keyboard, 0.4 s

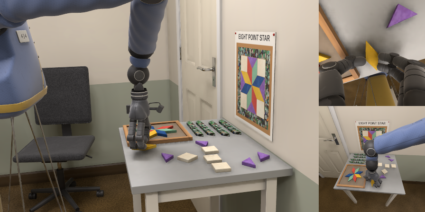R -81 425 1204, -1 100 0, -25 0 -97, 27, tips 0 -26 158, 15 24 160, -15 24 160. Base. Camera 446, -1 22 97, 100 4 0

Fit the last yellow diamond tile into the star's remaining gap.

> d11 r34 w41 q12 x15 thumb 0 1 0 index 0 -1 -1 B 0 0 0.1
